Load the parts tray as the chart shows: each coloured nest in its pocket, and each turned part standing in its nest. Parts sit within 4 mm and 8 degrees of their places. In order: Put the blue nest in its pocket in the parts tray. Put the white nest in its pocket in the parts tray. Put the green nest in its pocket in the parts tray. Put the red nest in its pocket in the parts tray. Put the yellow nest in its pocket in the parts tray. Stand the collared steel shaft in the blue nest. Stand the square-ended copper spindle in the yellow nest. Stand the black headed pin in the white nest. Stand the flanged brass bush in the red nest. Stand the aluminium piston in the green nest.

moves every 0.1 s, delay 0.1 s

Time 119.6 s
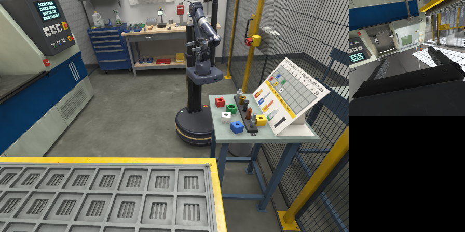C537 R519598591405507469532506405110e542544668

hold
B501497500
B503491501
B506481503
B510472504
B513463505
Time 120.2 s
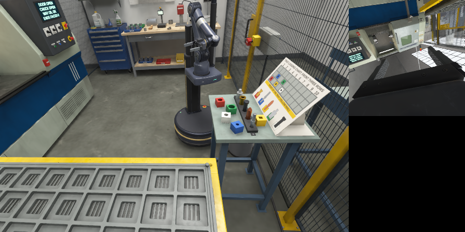C537 R515598588406507468532506406110e538544665

B515456506
B517450507
B519444508
B520441508
R499500499 B521438508
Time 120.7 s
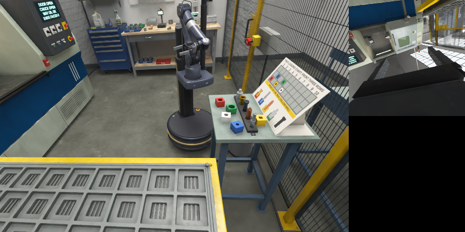C537 R493598570406507466535506406110e516544650

B522437509
B523436509
B521438508
B520441508
B519445508
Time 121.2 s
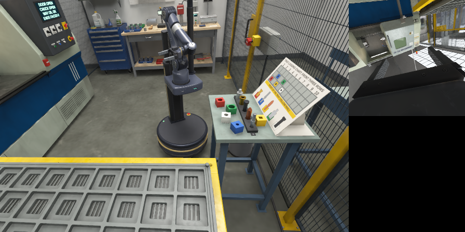C537 R466598547408507463538506408110e487544628

B517450507
B514458506
B512466505
B509474504
B506482502
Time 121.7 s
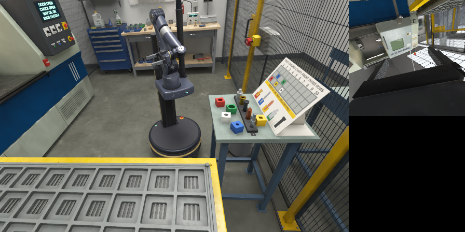C537 R447598530408507460540506409110e464544609

hold
B503497500
B509494501
B516488503
B523483504
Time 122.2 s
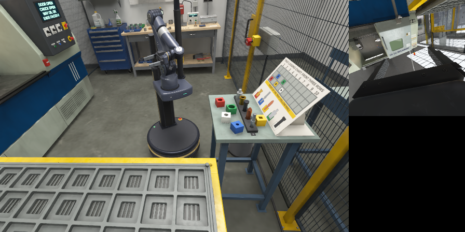C537 R445598525409507460541506409110e461544603

B530478504
B536474504
B541470505
B546467506
B550464507
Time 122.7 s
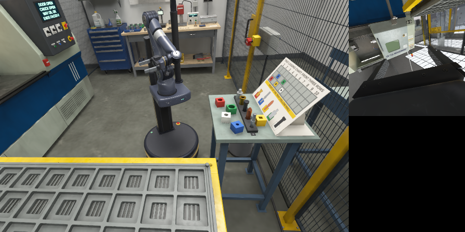C537 R441598503409507458542506409110e456544584

B553462508
B555460508
B555459507
B555459507
B555461508
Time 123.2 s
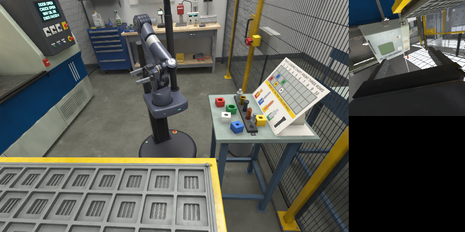C537 R434598466411507456545506411110e447544549

B554462508
B550464507
B546466506
B542469505
B536473505
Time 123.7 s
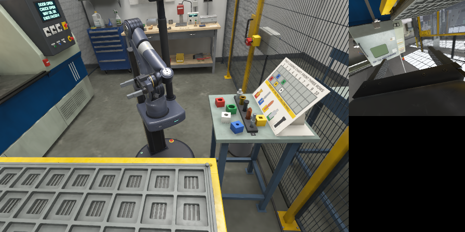C537 R429598432412507453547506412110e440544515

B530478504
B524483503
B517488503
B509493502
hold
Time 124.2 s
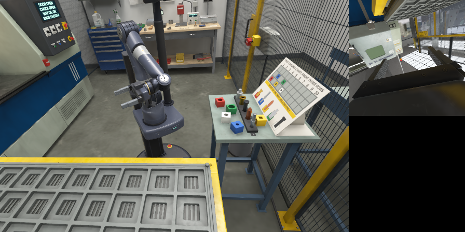C537 R427598415412507452548506413110e436544496

hold
hold
hold
R504502491501500498460
R510504482501501496460
